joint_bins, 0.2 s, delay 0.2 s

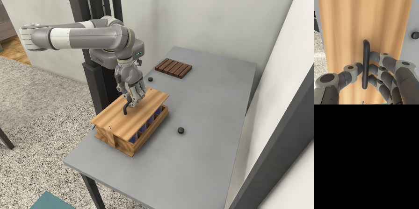R joints 97 81 103 125 -112 110 -15, 431 -219 166, 9 2 -100, 98 16 9, 10, tips 0 -20 176, 30 14 179, 0 14 178, -30 14 178. Torso joints 780. Base. Camera 968 -676 741, -49 57 -66, 76 65 0

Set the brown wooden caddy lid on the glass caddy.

128 128 128 128 128 128 128 53 128 120 128 128 137 128 128 136 128 128 136 128 128 128 128 128
